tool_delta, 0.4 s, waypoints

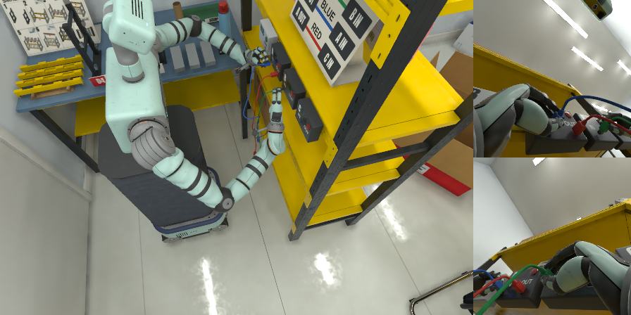R 112 766 727, 7 -9 99, 9 -99 -10, 9, tips 13 31 103, 19 51 105, 4 53 106. L 79 764 887, 46 -7 -89, 2 100 -6, 9, tips 14 -31 103, 18 -52 105, 3 -52 105. Base. Camera 1829, -4 86 50, 100 5 0

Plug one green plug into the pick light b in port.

R500500500500500500491t503516494i498489496m500495498 L499500500500500500491t500486494i499510497m500506497 B500500500
